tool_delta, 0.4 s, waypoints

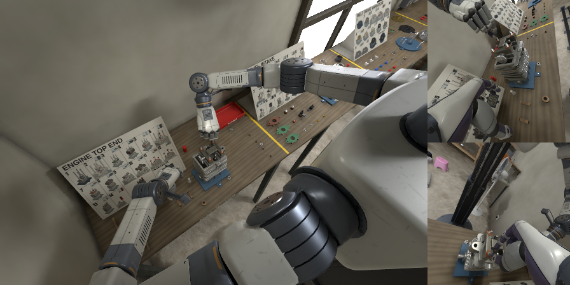R -6 704 472, 2 100 -10, 25 -10 -96, 4, tips 16 30 124, 17 53 124, 6 45 62, -10 43 56, -22 42 51. L -151 780 296, 0 100 0, -22 0 -98, 81, tips 15 2 124, 24 -95 125, 6 -95 125, -10 -40 66, -21 -39 59. Base. Camera 950, 0 84 54, 100 0 0

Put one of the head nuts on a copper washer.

R500501504501500500496t501513496i502489495m500500500r500500500l500500500 L500500501501500501501t500500500m500500500r500500500l500500499 B500500500
